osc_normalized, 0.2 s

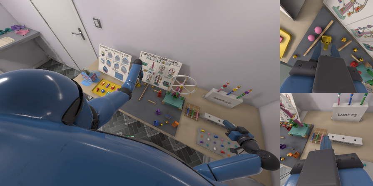R 485 -394 216, 80 28 -53, 33 -94 0, 0. L 649 318 89, 0 0 -100, 48 -87 0, 34. Base. Camera 93 31 823, 49 24 -84, 44 -90 0

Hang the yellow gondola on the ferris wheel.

[0.000, 0.000, 0.000, 0.000, 0.000, 0.000, 1.00, -0.005, -0.003, -0.084, 0.000, 0.000, 0.000, 0.28, 0.000, 0.000, 0.000]
